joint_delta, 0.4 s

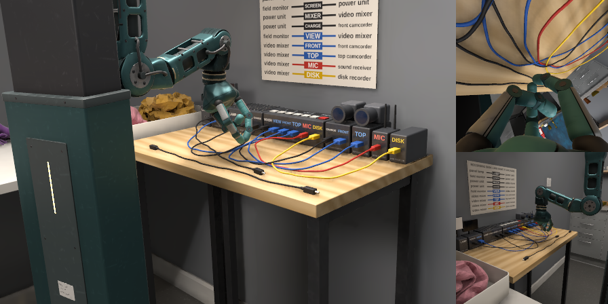R joints 10 -11 119 6 -109 90, 294 -112 64, -9 -56 -82, -12 -81 57, 16, tips 0 29 104, 9 5 152, -9 5 153. Torso joints 773. Base. Camera -724 -786 355, 79 55 -26, 56 -83 -5

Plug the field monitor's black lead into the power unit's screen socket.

R692482486495528437501t500500499i500500500m501499499 B500500500
